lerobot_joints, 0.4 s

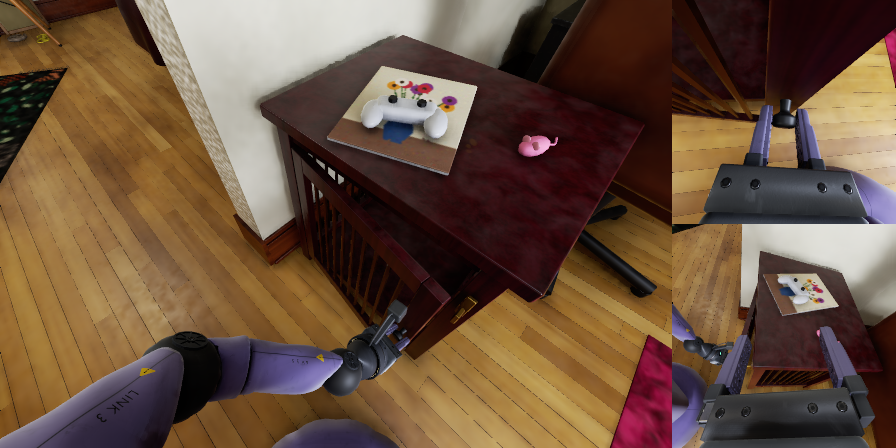R joints 31 60 72 127 -63 100 -22, 303 -282 844, 77 55 -33, 64 -65 40, 68. L joints 59 7 -109 69 -30 -26 -87, 353 -123 329, 43 -65 -63, -80 -59 5, 22. Torso joints 5. Camera 217 -2 907, 58 0 -82, 0 -100 0
{"right_j1.pos": 31.3, "right_j2.pos": 59.9, "right_j3.pos": 72.4, "right_j4.pos": 126.8, "right_j5.pos": -62.8, "right_j6.pos": 99.8, "right_j7.pos": -22.2, "right_grip.pos": 100, "left_j1.pos": 59.2, "left_j2.pos": 6.8, "left_j3.pos": -108.9, "left_j4.pos": 68.9, "left_j5.pos": -30.1, "left_j6.pos": -26.1, "left_j7.pos": -87.4, "left_grip.pos": 32, "t1.pos": 5.0}

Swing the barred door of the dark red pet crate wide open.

{"right_j1.pos": 31.3, "right_j2.pos": 59.8, "right_j3.pos": 72.4, "right_j4.pos": 126.8, "right_j5.pos": -62.9, "right_j6.pos": 100.0, "right_j7.pos": -22.4, "right_grip.pos": 100, "left_j1.pos": 58.5, "left_j2.pos": 27.7, "left_j3.pos": -108.6, "left_j4.pos": 84.7, "left_j5.pos": -44.3, "left_j6.pos": -13.8, "left_j7.pos": -88.0, "left_grip.pos": 0, "t1.pos": 5.3}
